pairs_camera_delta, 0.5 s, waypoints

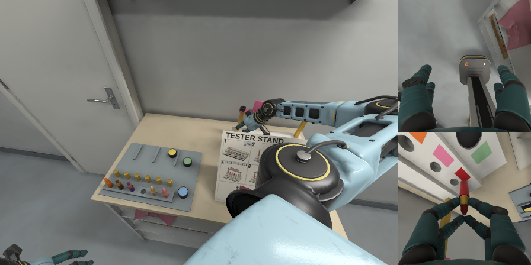R 208 -12 778, -31 35 88, -77 45 -45, 10, tips 19 -14 132, 19 13 132, -19 7 129, -19 -7 130. L -352 379 394, 0 71 70, 64 -54 55, 112, tips 19 66 131, 19 -66 131, -19 -66 131, -19 66 131. Base. Head -50 45. Camera 666, 0 -71 -70

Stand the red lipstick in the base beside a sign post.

R: position x=+13 y=-13 z=+22 rotation rx=+0.3 ry=+1.8 rz=+2.2 grip=-10 thumb thumb_x=+0 thumb_y=+5 thumb_z=-1 index index_x=+0 index_y=-8 index_z=-4 middle middle_x=+0 middle_y=-2 middle_z=-1 ring ring_x=+0 ring_y=+2 ring_z=-1 | L: position x=+0 y=+0 z=+0 | base forward=+0 left=+0 turn_left=+0.0
